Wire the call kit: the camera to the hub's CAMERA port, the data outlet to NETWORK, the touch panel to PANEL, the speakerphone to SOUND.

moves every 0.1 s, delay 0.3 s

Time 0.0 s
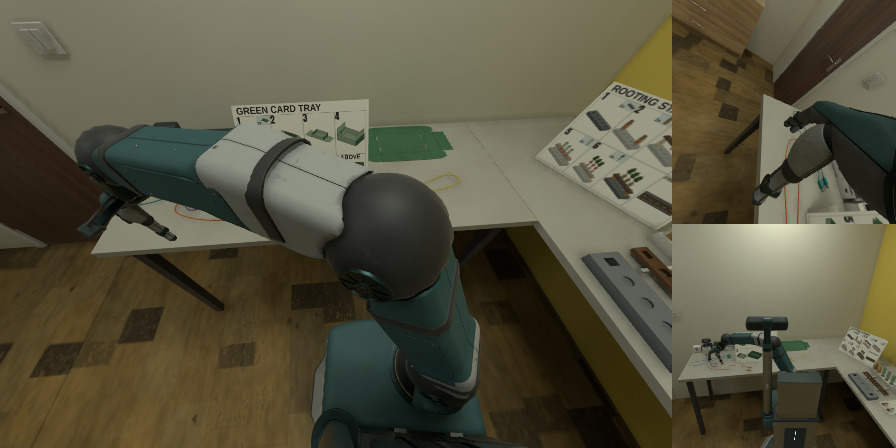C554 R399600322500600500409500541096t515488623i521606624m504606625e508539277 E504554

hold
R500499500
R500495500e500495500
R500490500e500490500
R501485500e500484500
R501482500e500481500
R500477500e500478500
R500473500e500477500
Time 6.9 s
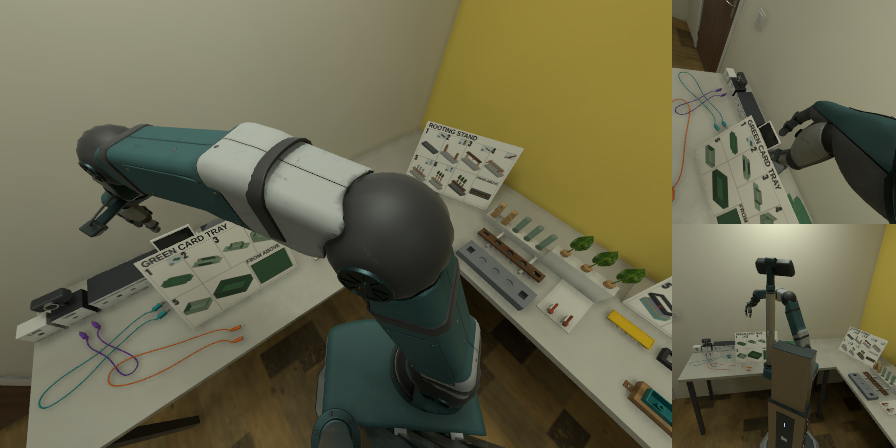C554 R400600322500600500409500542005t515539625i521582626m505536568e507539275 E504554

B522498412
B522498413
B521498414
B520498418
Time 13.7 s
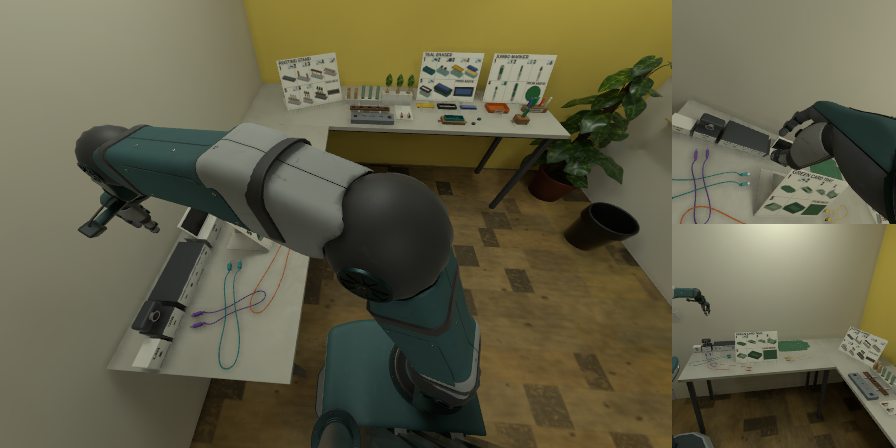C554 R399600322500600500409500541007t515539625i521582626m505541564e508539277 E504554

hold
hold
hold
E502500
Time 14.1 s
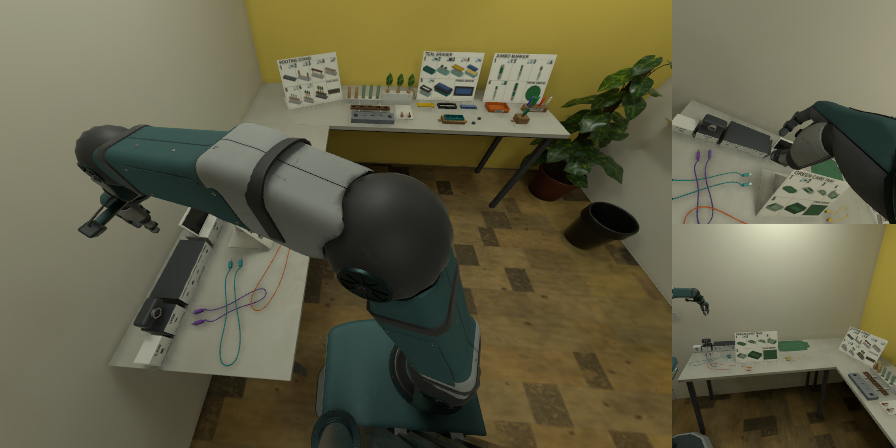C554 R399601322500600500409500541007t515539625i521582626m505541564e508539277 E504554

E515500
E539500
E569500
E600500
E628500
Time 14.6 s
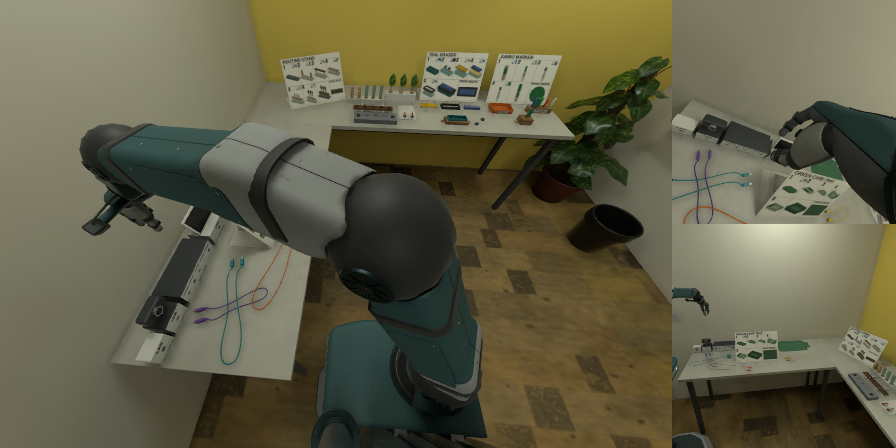C554 R402601324500600500410500544007t515539625i521582626m505541564e509539276 E505554

E650499
E665499
E671499
E669500
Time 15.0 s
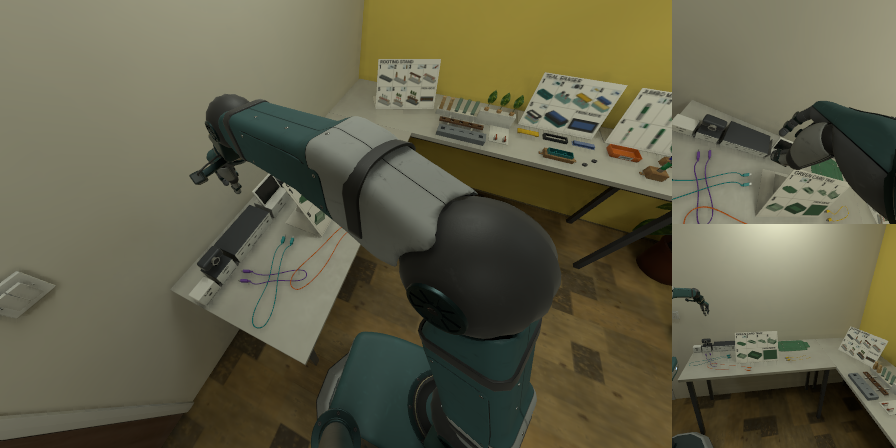C554 R456601359500600500441500581007t515539625i521582626m505541564e528539266 E533554

E659500
E642500
E617499
E587499
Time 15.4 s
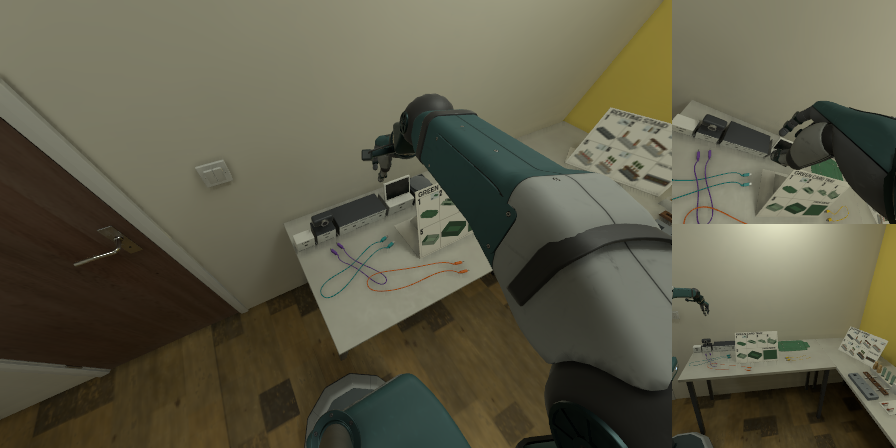C554 R537601360500600500500500600007t515539625i521582626m505541564e541539243 E569554

E553500
hold
hold
hold
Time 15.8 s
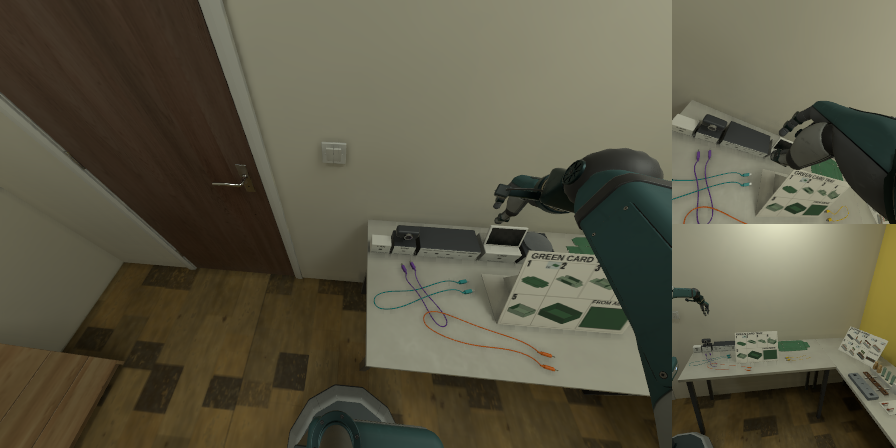C554 R592601327500600500546500589007t515539625i521582626m505541564e541539221 E597554

hold
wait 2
R499510501499498500500
R497522503498497499500
R495536507497494499500
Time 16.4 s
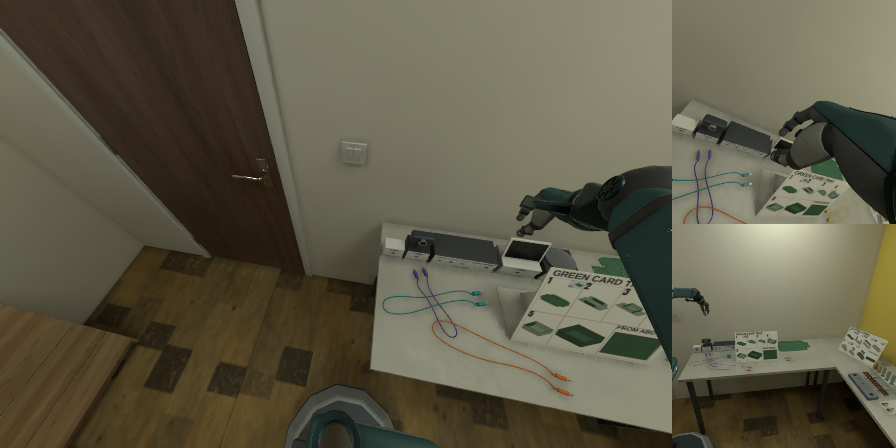C554 R597601321500600500551500586007t515539625i521582626m505541564e540539219 E600554

R494545509496492498500
R493552510495491498500
R494552510495491498500
R494551510495492498500
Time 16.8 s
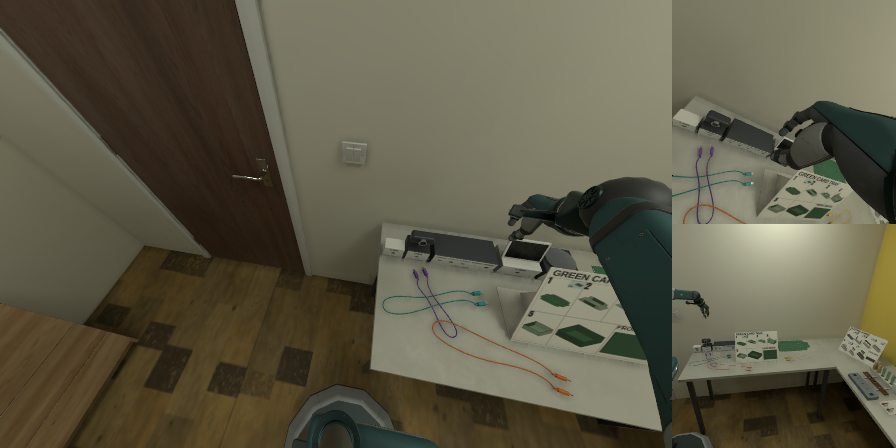C554 R596609323501600497548502588007t515539625i521582626m505541564e541541221 E600554

R494551510496492498500
R493552510496491498500
R493552510496491498500
R493552509496491498500
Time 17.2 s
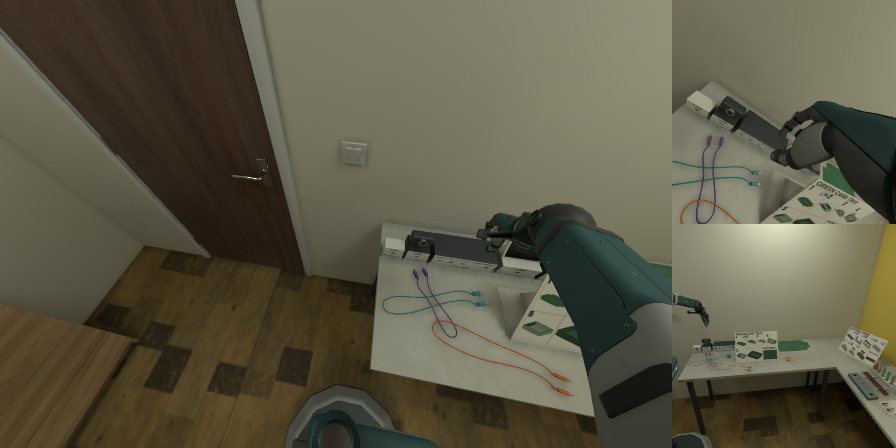C554 R594630326505599490537508593007t515539625i521582626m505541564e544546230 E600554

R494551509496491498500
R493551509496491498500
R492551510496491498500
R492551510496491498500
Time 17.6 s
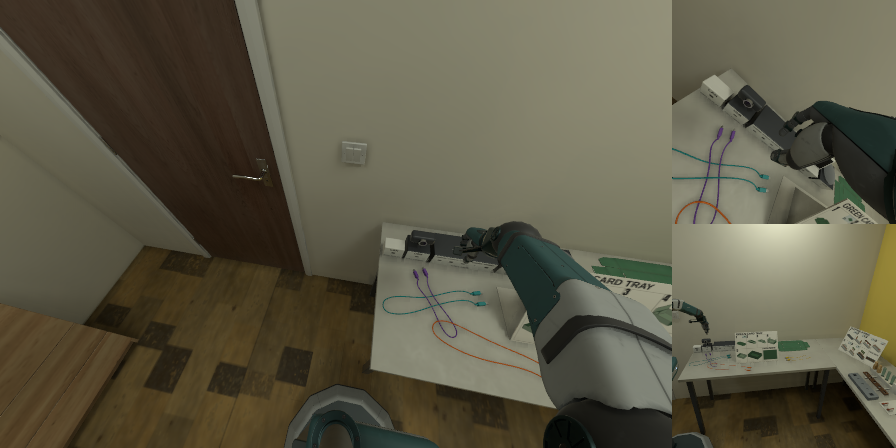C554 R591651330509598484525513596007t515539625i521582626m505541564e547555239 E600554

R493550510496491498500
R493551510496491498500
R493550509496491498500
R494546508497493498500
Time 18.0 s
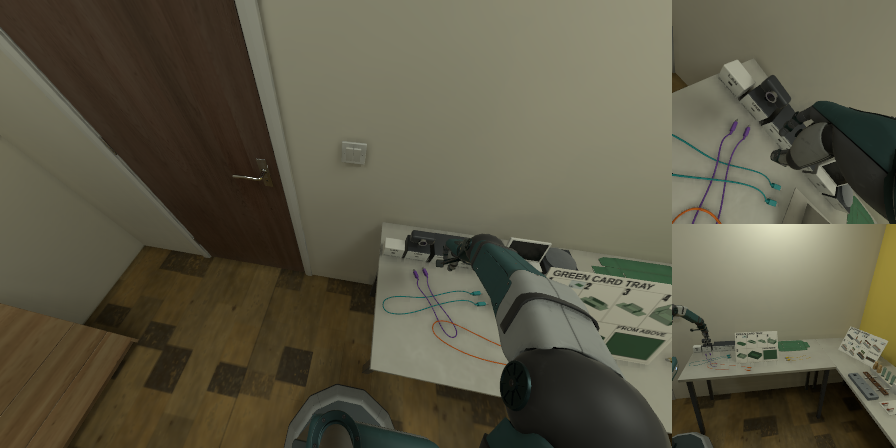C554 R589672334515597479513519597007t515539625i521582626m505541564e550567249 E600554

R496541506498495499500
R498530504
R499521502
R500510501
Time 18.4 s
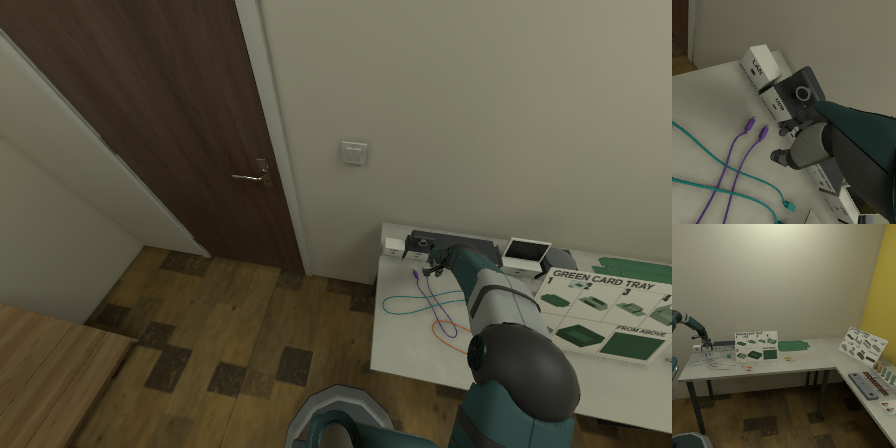C554 R586693338520595475502525597007t515539625i521582626m505541564e551582257 E600554

hold
hold
hold
R497509501
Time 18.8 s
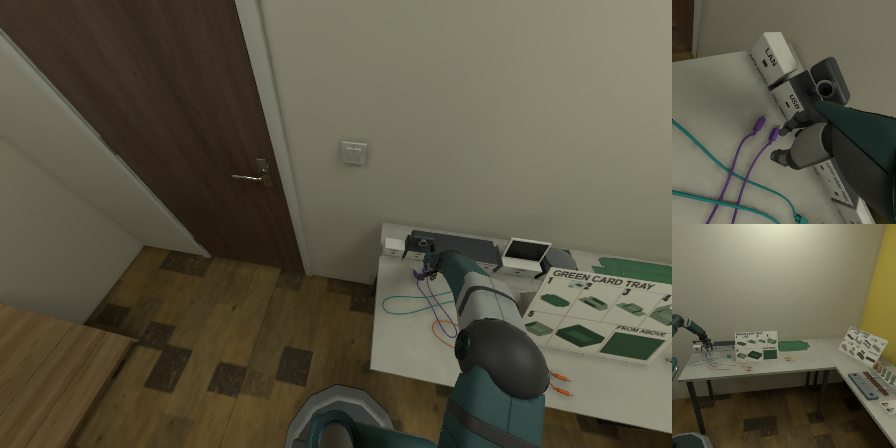C554 R586702339520595475500526597007t515539625i521582626m505541564e552589260 E600554

R495518502501499500500
R495524503
R497522503
R502517503
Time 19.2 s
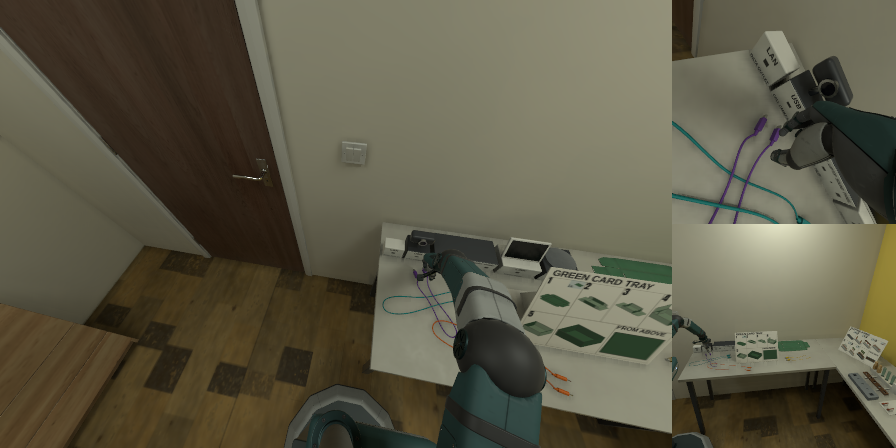C554 R585705339520595475500525597007t515539625i521582626m505541564e552590261 E600554

R508511504500501500500
R516505504500502500500
R521501505501503500500
R523499503501503500500
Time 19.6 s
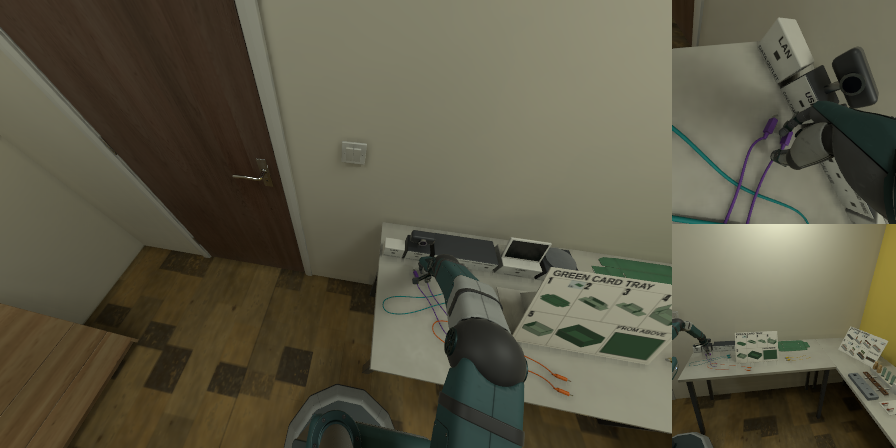C554 R585713341521595476500525597007t515539625i521582626m505541564e552597263 E600554

R524499500500504500500
R524499496500504500500
R524500493500504500500
R522500490500504500500
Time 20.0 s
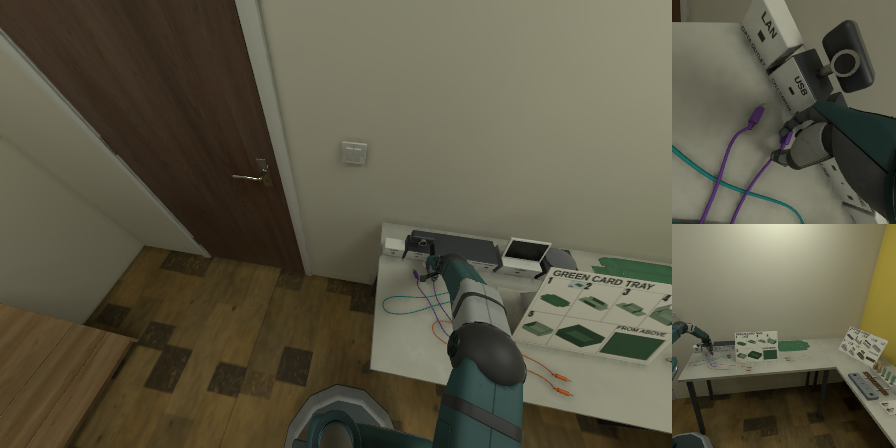C554 R593713342520595475504525597007t515539625i521582626m505541564e555603262 E600554

R521500487500504500500
R520499484500504500500
R517500482500503500500
R515500479500503500500
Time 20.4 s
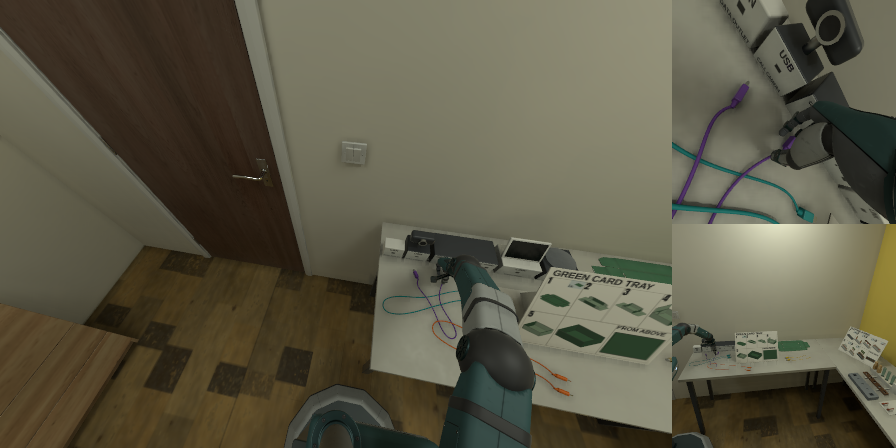C554 R603713339518595474509525596007t515539625i521582626m505541564e559606261 E600554

R512498480500503500500
R508490488
R500483497
R484483504500497500500
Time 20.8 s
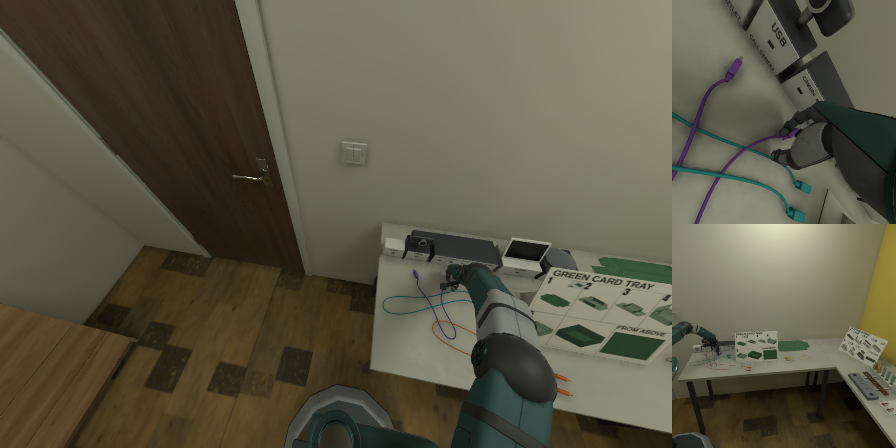C554 R609713332517595473514525596007t515539625i521582626m505541564e563603258 E600554

R468489508500495500500
R457494509500493500500
R453497509500492500500
R451497509500492500500
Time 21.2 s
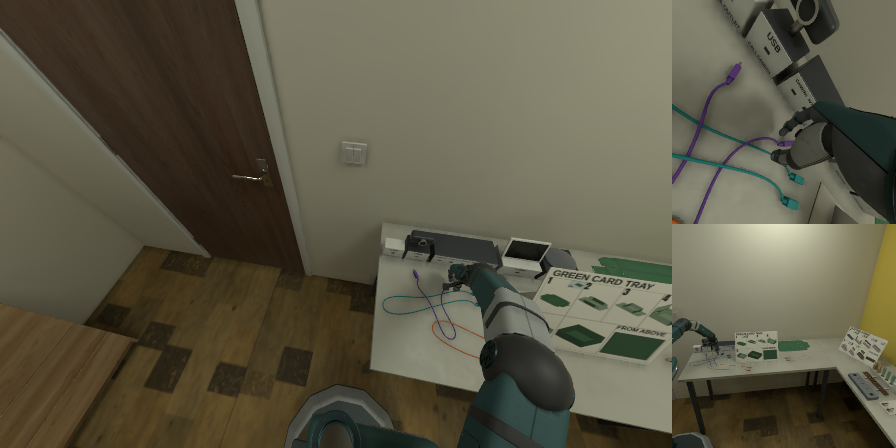C554 R606708331517595473513525596007t515539625i521582626m505541564e563596257 E600554

R450497509500492500500
R454497509500492500500
R462498508499493500500
R477498505
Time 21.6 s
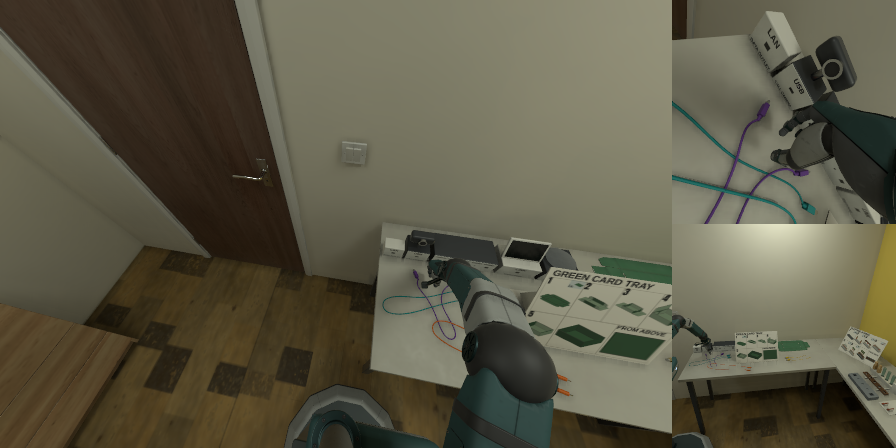C554 R588706335520595476502524597007t515539625i521582626m505541564e554590259 E600554

hold
R498500500500500500500
hold
R501500499
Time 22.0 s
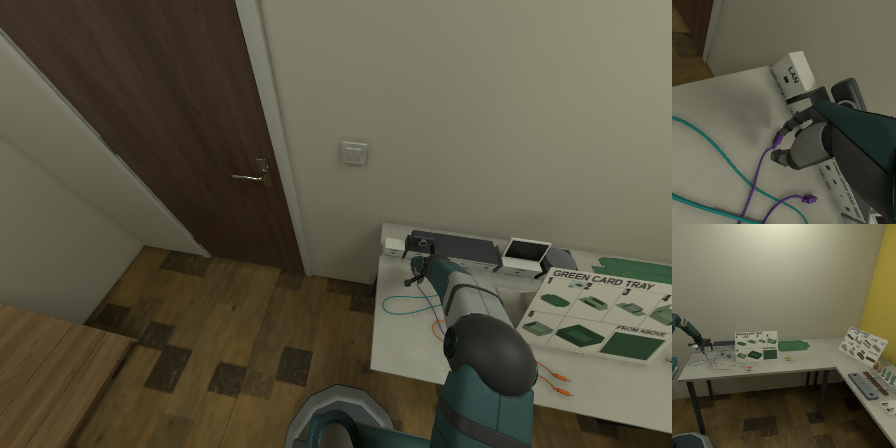C554 R575705337522595477495525597007t515539625i521582626m505541564e547587261 E600554

R507502492500502500500
R514504483500504500500
R520506476500505500500
R522508473500506500500
R522509474500506500500
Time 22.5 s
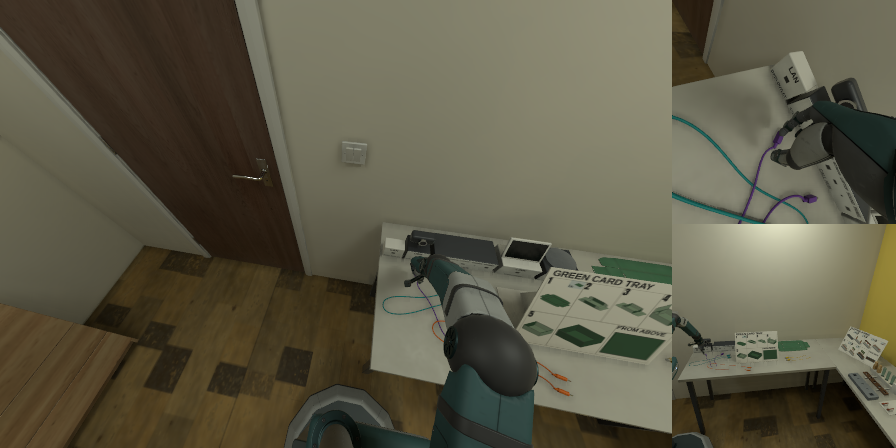C554 R576706336522595477495525597007t515539625i521582626m505541564e548587261 E600554

R518510477500505500500
R510512486
R501513494
R490509499500498500500
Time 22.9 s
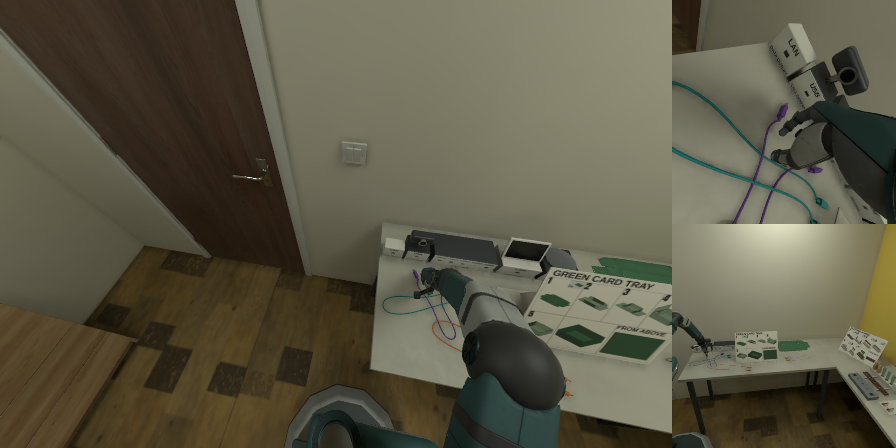C554 R584709326520595475503525597007t515539625i521582626m505541564e553585258 E600554

R481504500500496500500
R475501500500495500500
R473501500500495500500
R473501502500495500500
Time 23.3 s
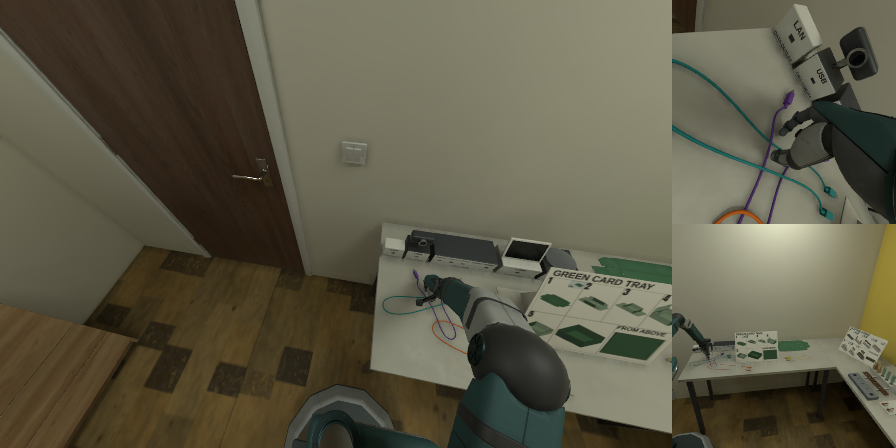C554 R585714323519595475504525597007t515539625i521582626m505541564e554586258 E600554

R473500503499495500500
R472500503499495500500i500501500
R472500503500495500500
R475499503500496500500
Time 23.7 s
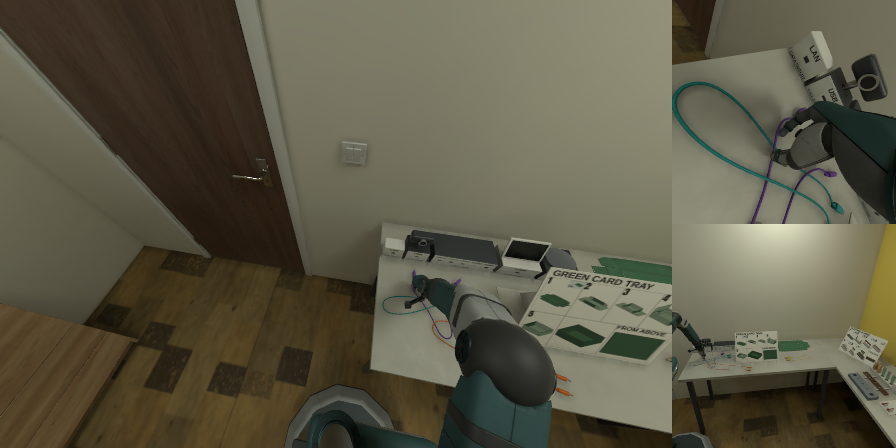C554 R573714323522595477497524597007t515539625i521581625m505541564e548584260 E600554

R478496503500496500500
R485488504500497500500
R492481507
R503483518
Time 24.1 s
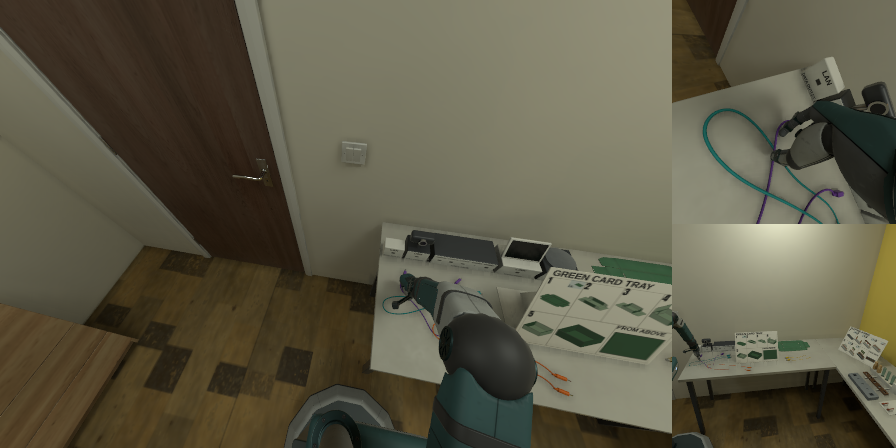C554 R564714324523595478491525597007t515539625i521582625m505541564e544583261 E600554

R511489531
R514493536499501500500
R513494533
R508495519
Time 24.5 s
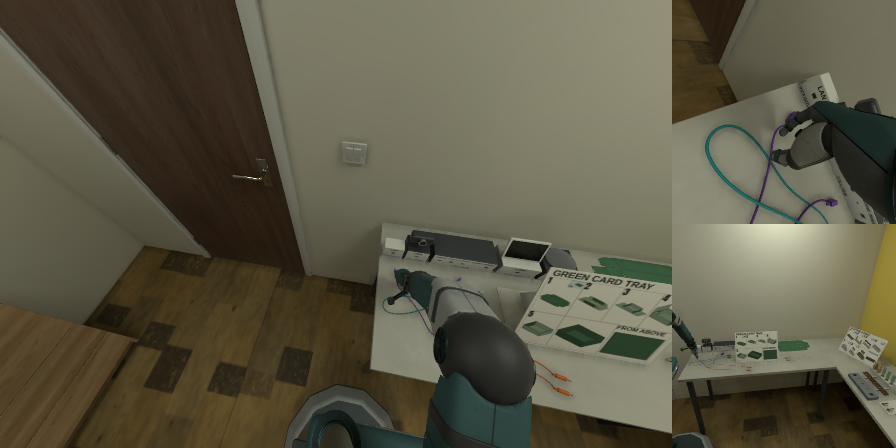C554 R561708328524595479488524596007t515539625i521582625m505541564e541580261 E600554

R504498507
hold
hold
R489502499501498500500
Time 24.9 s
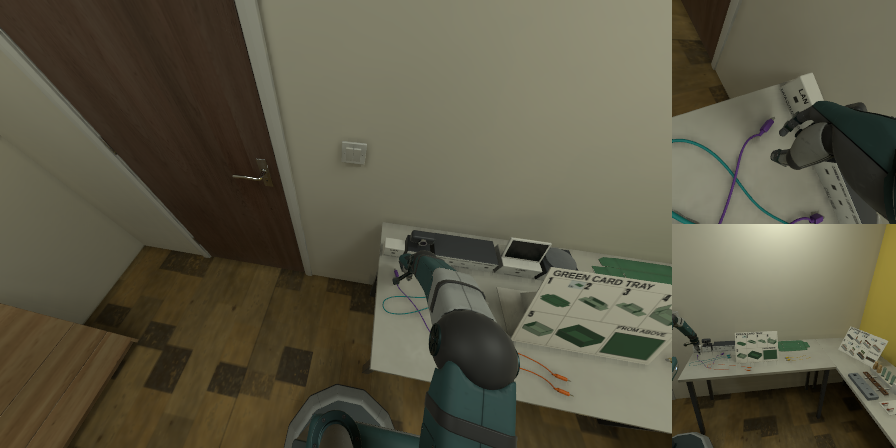C554 R566705340523595478489525596007t515539625i521582625m505541564e542587263 E600554

R479506498501497500500
R475510497500496500500
R480513498500497500500
R489515499500498500500
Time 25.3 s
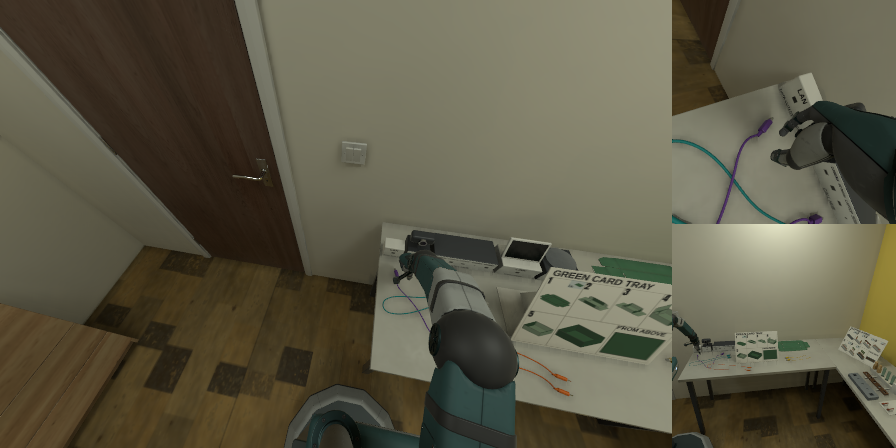C554 R564706341523595478488525596007t515539625i521582625m505541564e542587263 E600554

R499514500
R511509502500502500500
R520504504500504500500
R525501503500504500500
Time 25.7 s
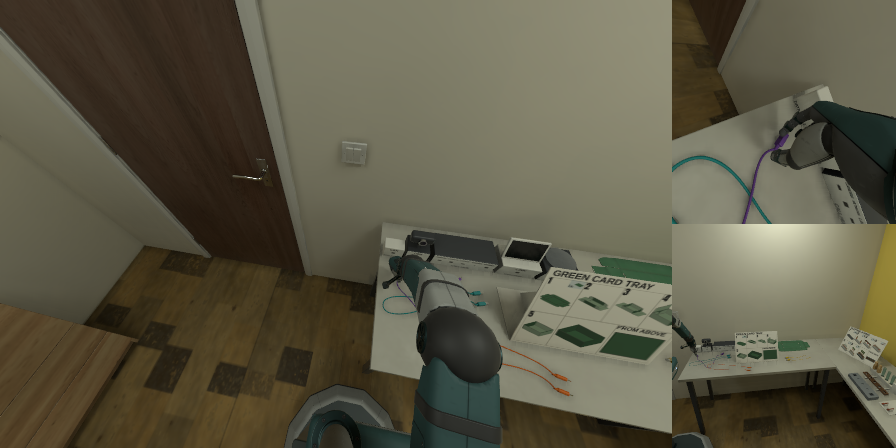C554 R557711340524595480484525596007t515539625i521582625m505541564e539589264 E600554

R526501500500504500500
R526500498501505500500
R526500494501505500500
R525501491500505500500
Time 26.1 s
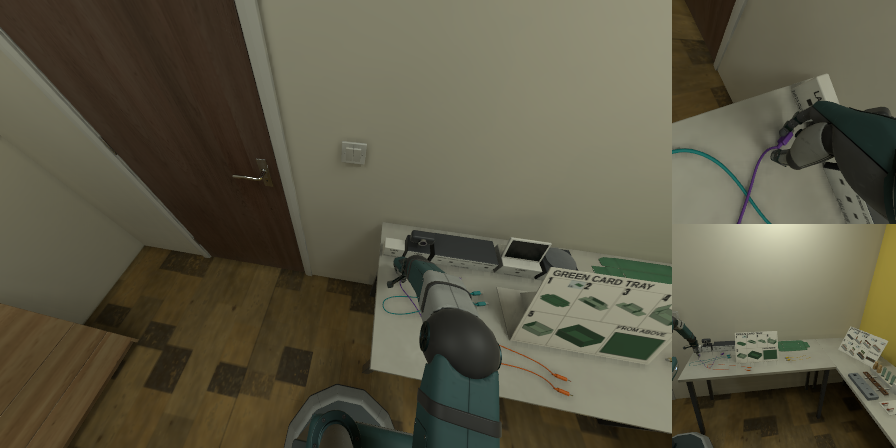C554 R563713341523595478488525596007t515539625i521582625m505541564e542593265 E600554

R525501488500504500500i500499500
R523500486500504500500
R522500484500504500500
R520500482500504500500
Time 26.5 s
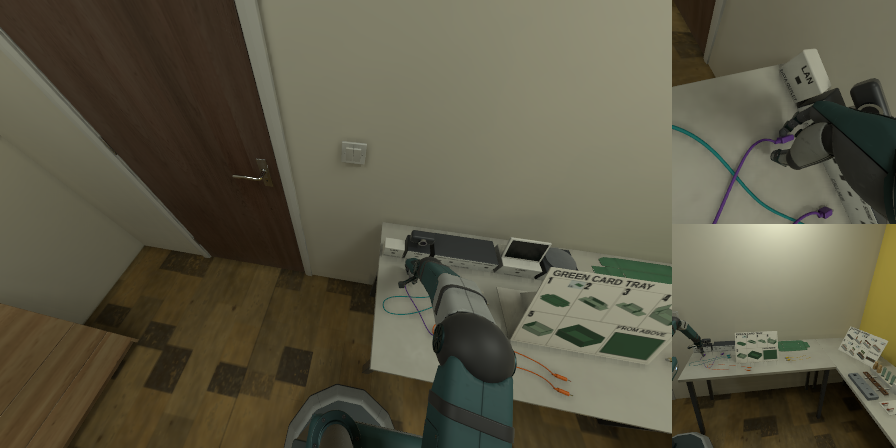C554 R575714339522595477495525597007t515539625i521582625m505541564e548594263 E600554

R518499480500504500500
R515498479500504500500
R512495480500504500500
R508488489
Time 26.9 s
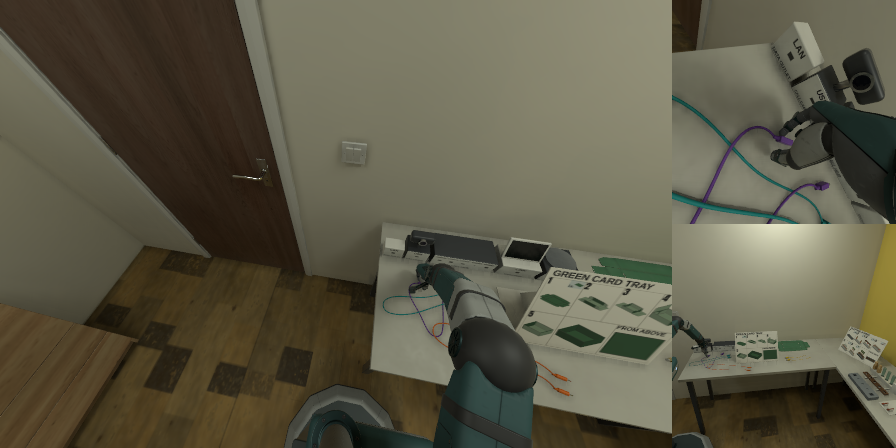C554 R582714333521595476500524597007t515539625i521581625m505541564e552592261 E600554

R507482499
R519485508499502500500
R535493514500504500500
R545499517500506500500
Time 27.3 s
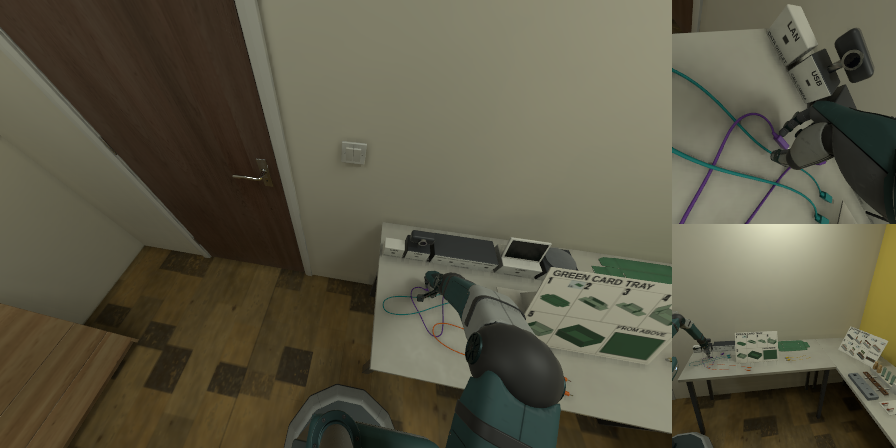C554 R587710326520595476505524597007t515539625i521581625m505541564e554586258 E600554

R547500518500506500500
R546500517500505500500
R543502515500504500500
R528508509501503499500
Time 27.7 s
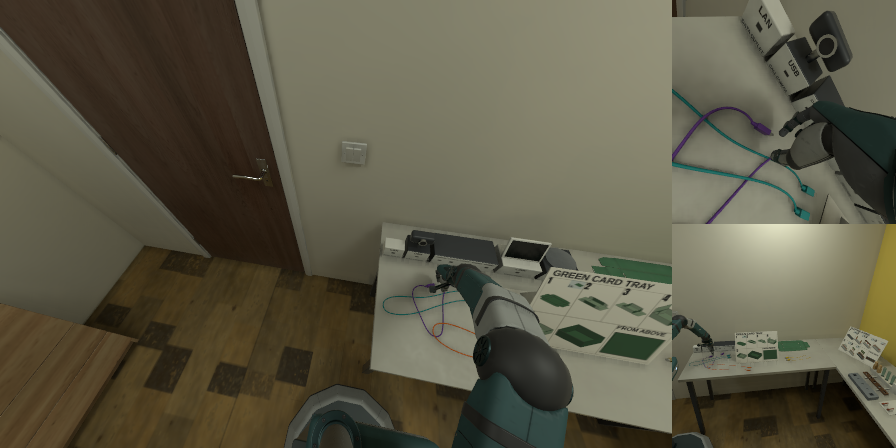C554 R599708331518595474510525596007t515539625i521581625m505541564e559591258 E600554

R514514503
R505513498501501499500
R504510492
R505505487500502500500
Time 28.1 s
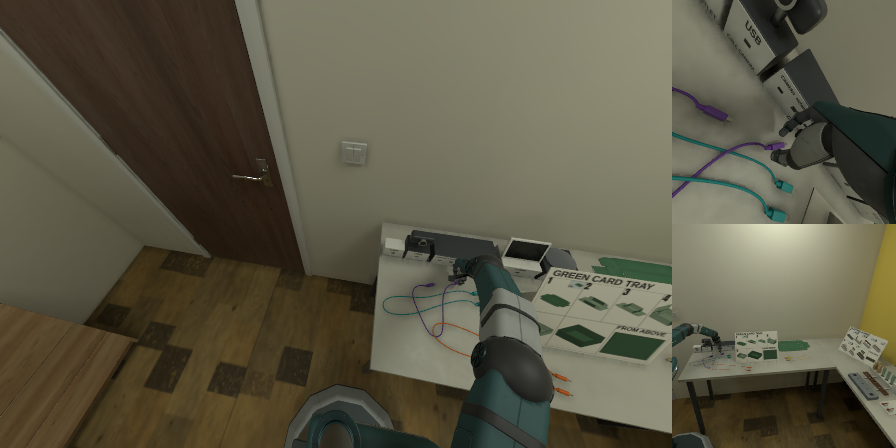C554 R615709337516595472516525595007t515539625i521581625m505541564e565607258 E600554

R506501484500502500500
R505496485500502500500
R504491489
R500484495501500499500
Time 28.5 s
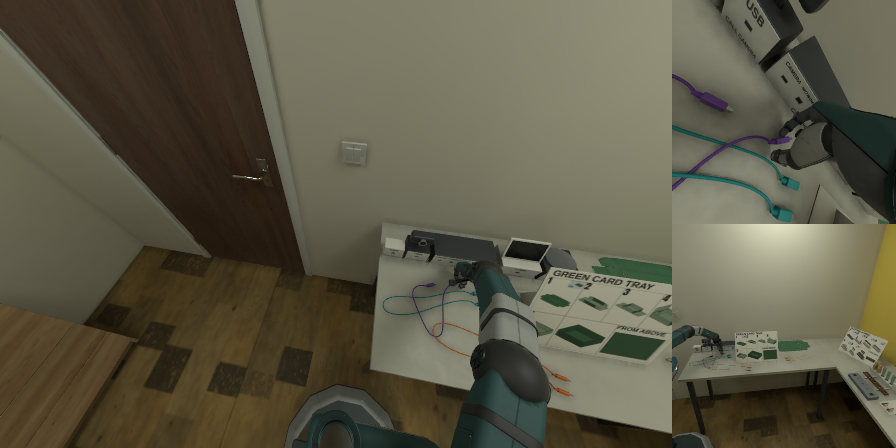C554 R617713334516595473517525595007t515539625i521581625m505541564e566609257 E600554

R496479500502498498500
R486481501506492493500
R477486499510486487500
R471488498512483483500
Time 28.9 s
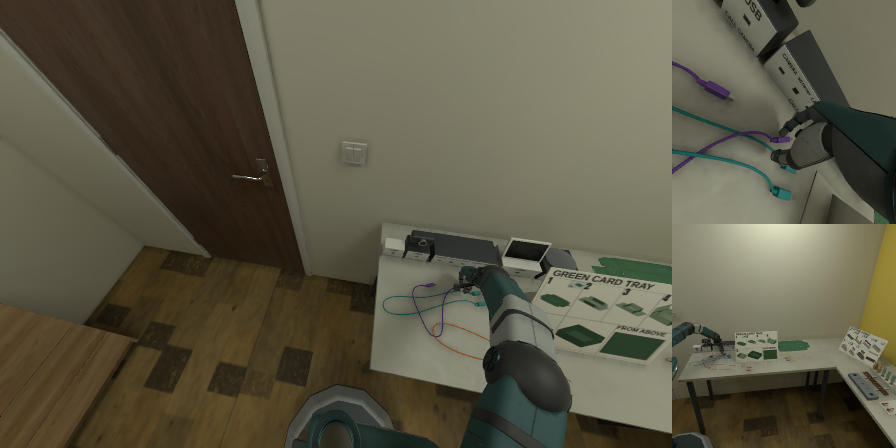C554 R618710330516595473519524595007t515539625i521581625m505541564e567602255 E600554

R471488498513483481500
R471490498513483480500
R471490497513484480500
R470489498513485479500
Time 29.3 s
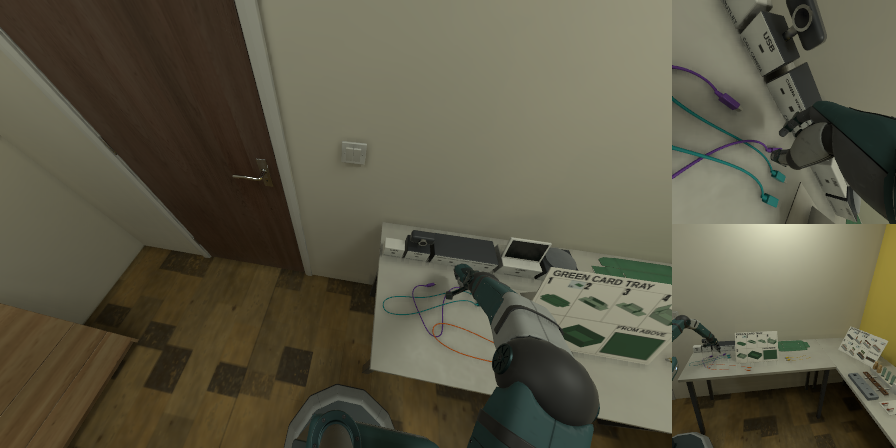C554 R611703330535593488506510599007t515539625i521581625m505541564e562588254 E600554

R471489499513486479500
R474491499512488480500
R479492499510490483500
R487496500506494489500
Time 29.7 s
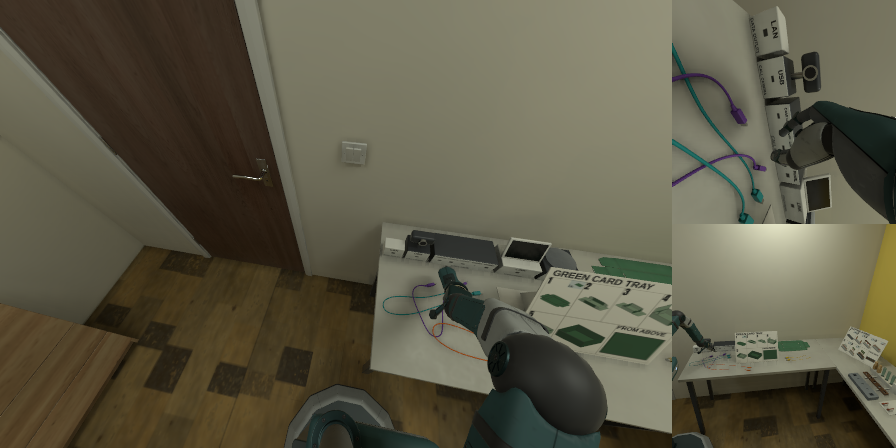C554 R600698331559579515484493598007t515539625i521581625m505541564e556580255 E600554

hold
hold
R500500500
R500501500
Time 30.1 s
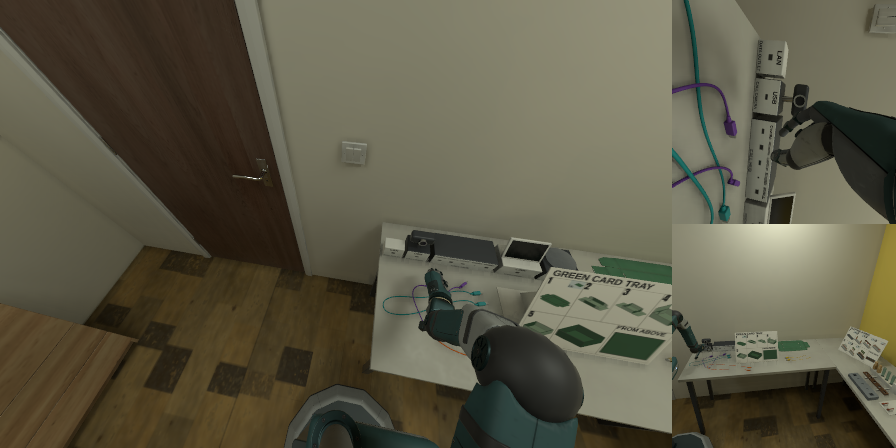C554 R592694331572560534468486594007t515539625i521581625m505541564e553581257 E600554

R499506501
R498514501
R496523502
R495530503500499501500
